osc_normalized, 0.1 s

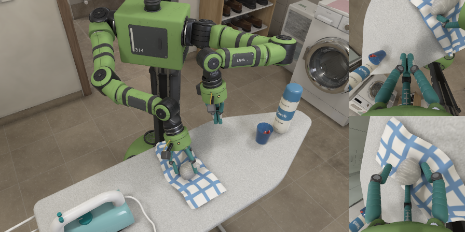R 513 247 920, 30 40 -87, 42 -87 -25, 72. L 377 323 1040, 14 24 -96, 53 -84 -14, 4. Camera 1092 338 1757, -69 -17 -71, -23 97 0

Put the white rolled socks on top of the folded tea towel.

[0.000, 0.000, 0.000, 0.000, 0.000, 0.000, -0.62, 0.000, 0.000, 0.000, 0.000, 0.000, 0.000, 0.86]
